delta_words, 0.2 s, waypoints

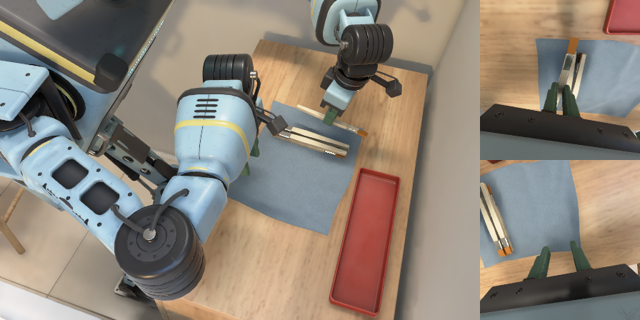R 12 692 530, 16 98 -7, -39 0 -92, 40. L 188 703 654, -13 99 9, -53 1 -85, 11. Base. Camera 771, -1 79 61, 100 1 0

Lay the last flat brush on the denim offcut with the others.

R right 0 L left 20 near 10 ccw 7 close 11 B500500500
